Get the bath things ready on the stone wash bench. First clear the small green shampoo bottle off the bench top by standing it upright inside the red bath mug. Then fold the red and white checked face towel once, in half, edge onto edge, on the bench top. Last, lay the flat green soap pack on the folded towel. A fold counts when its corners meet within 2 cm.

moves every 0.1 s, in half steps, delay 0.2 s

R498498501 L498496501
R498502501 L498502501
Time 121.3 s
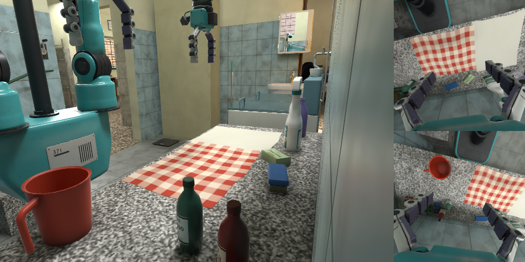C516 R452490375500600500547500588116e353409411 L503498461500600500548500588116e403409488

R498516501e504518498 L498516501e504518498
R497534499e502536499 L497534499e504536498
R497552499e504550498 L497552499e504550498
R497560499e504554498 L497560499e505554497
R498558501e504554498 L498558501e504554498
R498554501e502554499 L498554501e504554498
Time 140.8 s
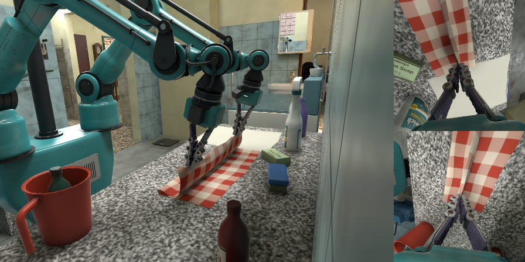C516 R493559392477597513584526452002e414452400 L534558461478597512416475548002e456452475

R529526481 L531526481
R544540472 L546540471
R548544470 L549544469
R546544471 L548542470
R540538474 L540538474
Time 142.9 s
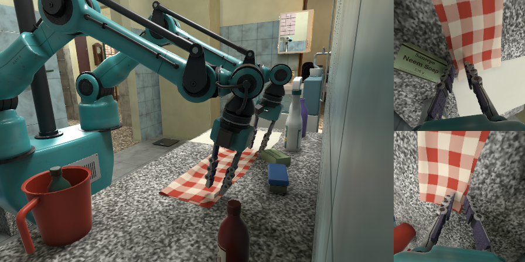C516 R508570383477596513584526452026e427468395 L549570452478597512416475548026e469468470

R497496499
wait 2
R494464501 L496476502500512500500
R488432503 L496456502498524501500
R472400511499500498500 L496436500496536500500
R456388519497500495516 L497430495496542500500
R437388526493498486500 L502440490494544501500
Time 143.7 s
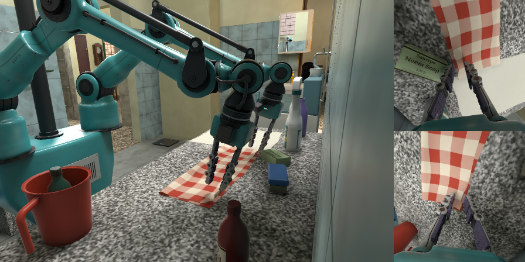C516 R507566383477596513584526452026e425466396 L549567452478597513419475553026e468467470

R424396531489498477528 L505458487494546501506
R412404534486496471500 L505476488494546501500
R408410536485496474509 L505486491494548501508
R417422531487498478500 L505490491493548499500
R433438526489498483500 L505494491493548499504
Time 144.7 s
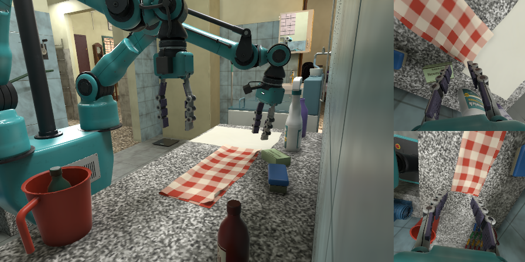C516 R483533394500600500588500453060e385433407 L551556449487598515469481593043e463461469

L505496488493546499504
L507498488493546499500
L507498488493546499504
L507498488494548501500
L509498487494548501503
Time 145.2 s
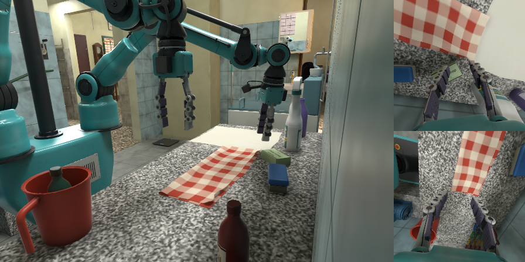C516 R483533394500600500588500452060e384433407 L553556447492599514502486599051e462461468

L509498487494546501500
L508498485494546501504
L508498485493546499500
L508496485493548499503
L506496486493548499500
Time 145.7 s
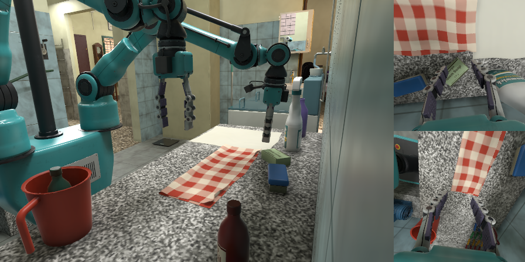C516 R483533394500600500588500452060e384433407 L555557444495599512535491593062e462461468

L506498486494546501504
L509498487494546501500
L509498487494546501504
L509498487493546499500
L506498486493546499503
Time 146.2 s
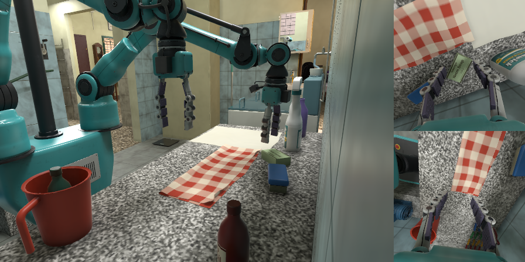C516 R483533394500600500588500452060e384433407 L557557441498600508564495576069e462461468

L506498486493548499500
L508498485494548501504
L509498487494546501500
L507498488494544501500
L505496488496536500500
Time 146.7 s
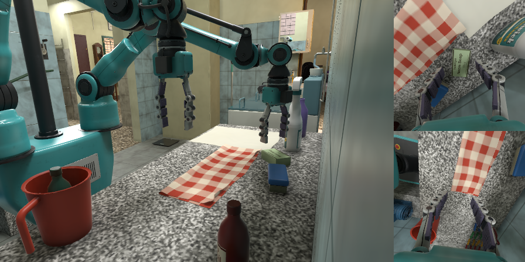C516 R483533394500600500588500452060e384433407 L559557438500600503586498550081e463462467

L503496492496528500500
L502496495497518499500
hold
hold
hold
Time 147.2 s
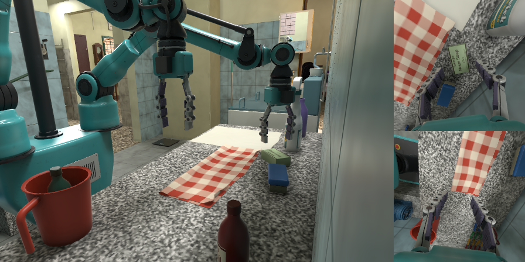C516 R483533394500600500588500452060e384433407 L561557436500600500596500527081e464463467

hold
L498518501
L496540502500500500497
L496558502
L497564504
L497562504
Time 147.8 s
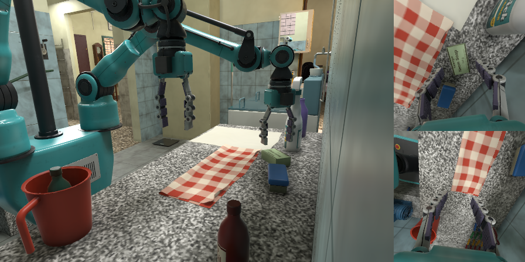C516 R483533394500600500588500452060e384433407 L561562436500600500597500526077e465465467

L497556504
L498536501
hold
R497496499 L497502499
L497498499500500500460
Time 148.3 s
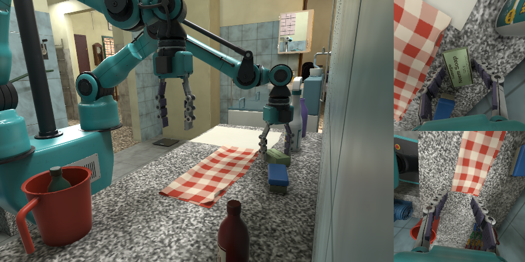C516 R483533394500600500588500452060e384433407 L561573437500600500597500526078e468469466

L497496499500500500460
L497496499500500500460
L497496499500500500460
L498496501500500500490
L498496501500500500490
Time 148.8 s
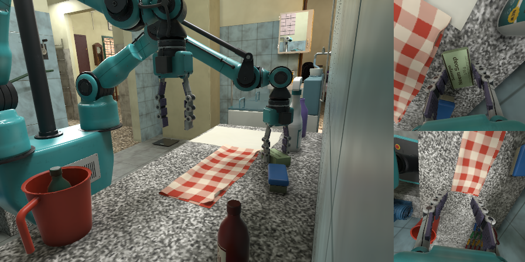C516 R483532394500600500588500452060e384433407 L561574437500600500597500526054e468470466

L498496501500500500490
hold
hold
L497496499
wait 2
L494468501
L487438502
L468412502
L443408501
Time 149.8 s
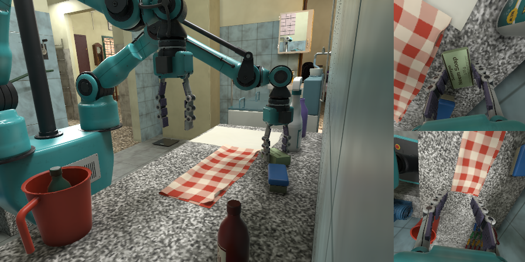C516 R483533394500600500588500452060e384433407 L561570437500600500597500526054e467468467

L413436496
L392472488
L378504484
L373518482
L371522483
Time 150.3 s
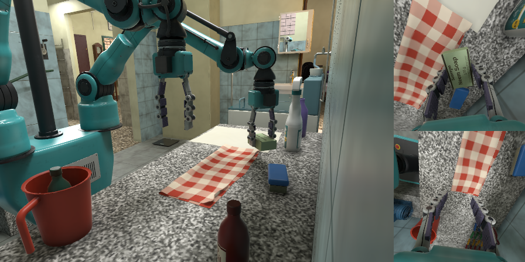C516 R483532394500600500588500452060e384433407 L544560436501600500597499526054e454452468

L374522484
L391520487
L414516489
L445510493
hold
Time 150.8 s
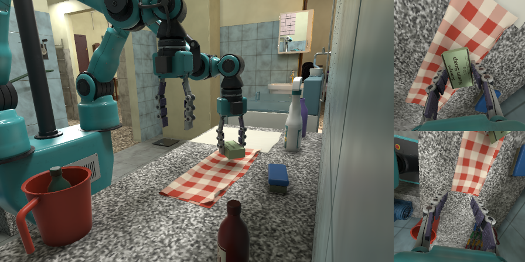C516 R483532394500600500588500452060e384433407 L522565433501600500597499526054e444445468

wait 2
L497496499
hold
L497502499
L497516499
L498528501
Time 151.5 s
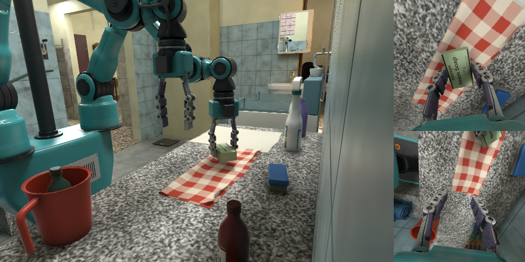C516 R483532394500600500588500452060e384433407 L517566432500600500597500526054e442443468

L500536500
L500530500
hold
hold
hold
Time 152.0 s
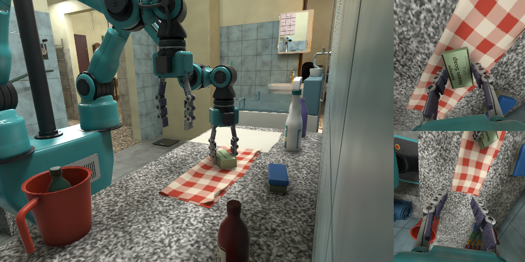C516 R483533394500600500588500452060e384433407 L517572432500600500597500526054e445446466

hold
L497498499500500500526
hold
hold
hold
L498496501
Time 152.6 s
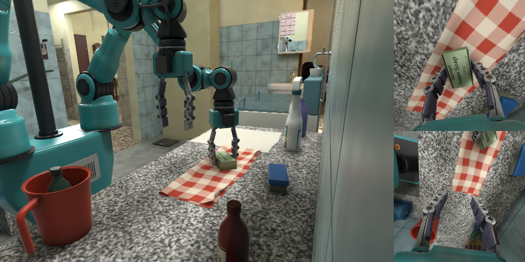C516 R483532394500600500588500452060e384433407 L517573432500600500597500526069e446446466

hold
L498478501
L498446501
L495412504
L491386513
L483376528
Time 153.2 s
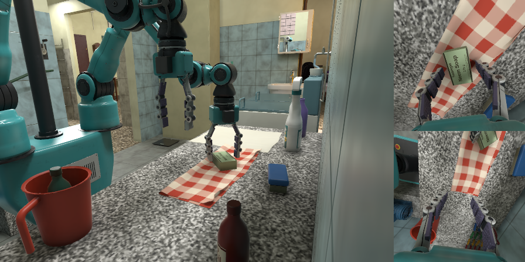C516 R483533394500600500588500452060e384433407 L517566432500600500597500526080e442443468

L475376548
L465382566
L459388576
L461400575
L465416566
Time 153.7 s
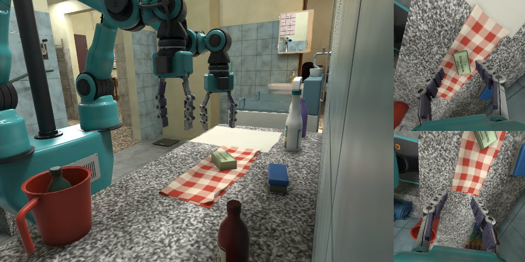C516 R483532394500600500588500452060e384433407 L512542442500600499597500526080e425433478

L475440548
L485464528
hold
hold
hold
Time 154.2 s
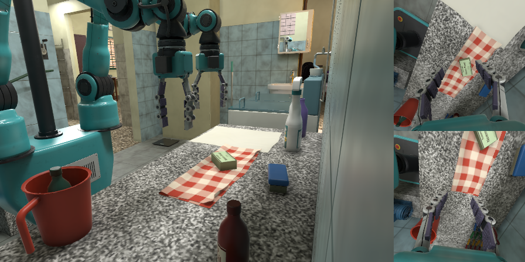C516 R483532394500600500588500452060e384433407 L508531451500600499597500526080e415430483

hold
hold
hold
hold
hold
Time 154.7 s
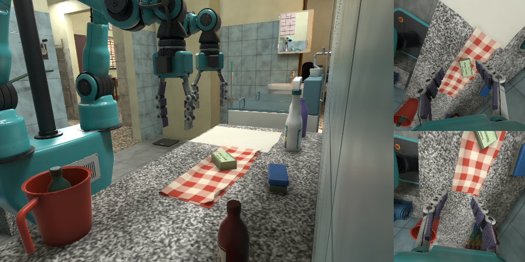C516 R483532394500600500588500452060e384433407 L508530451500600500597500526080e414429483

hold
hold
hold
hold
hold
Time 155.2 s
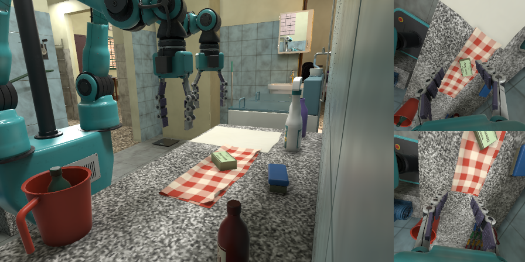C516 R483532394500600500588500452060e384433407 L508530451500600500597500526080e414429483

done
